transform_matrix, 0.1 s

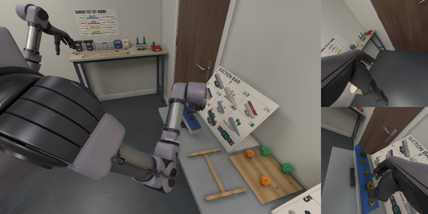R 554 -362 124, 0 0 -100, 100 -3 0, 38, tips 15 20 124, 23 73 125, 5 73 125, -11 40 66, -27 38 59. L 592 425 346, 0 0 -100, -100 0 0, 96, tips 15 12 123, 26 -105 124, 5 -106 125, -16 -106 122, -40 -102 103. Base. Camera -51 -409 623, 74 27 -62, 35 -94 1
right matrix: 0.034 0.999 0.001 0.554 0.999 -0.034 -0.001 -0.362 -0.001 0.001 -1.000 0.124; gripper: 0.038; thumb: 0.015 0.020 0.124; index: 0.023 0.073 0.125; middle: 0.005 0.073 0.125; ring: -0.011 0.040 0.066; little: -0.027 0.038 0.059
left matrix: 0.000 -1.000 -0.001 0.592 -1.000 0.000 -0.002 0.425 0.002 0.001 -1.000 0.346; gripper: 0.096; thumb: 0.015 0.012 0.123; index: 0.026 -0.105 0.124; middle: 0.005 -0.106 0.125; ring: -0.016 -0.106 0.122; little: -0.040 -0.102 0.103
base: 0.000 0.000 0.000

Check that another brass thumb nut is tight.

right matrix: 0.005 1.000 0.004 0.551 1.000 -0.005 0.006 -0.363 0.006 0.004 -1.000 0.114; thumb: 0.014 0.020 0.124
left matrix: 0.001 -1.000 0.000 0.592 -1.000 -0.001 0.000 0.425 0.000 0.000 -1.000 0.346
